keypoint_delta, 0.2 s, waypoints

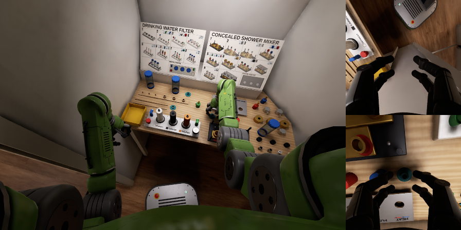R 271 807 492, 0 100 0, -95 0 31, 41, tips 18 -29 147, 18 28 146, -18 28 146, -18 -29 147. L -249 632 257, 0 100 0, -60 0 -80, 41, tips 19 29 147, 18 -28 146, -18 -28 147, -18 28 146. Base. Camera 848, 0 86 51, 100 0 0

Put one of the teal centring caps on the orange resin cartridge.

R498507501495500502504500499t500503499i500496500m500496500r500505499 L500500500497500496503500503t500500500i500500500m500499500r500500501 B500500500
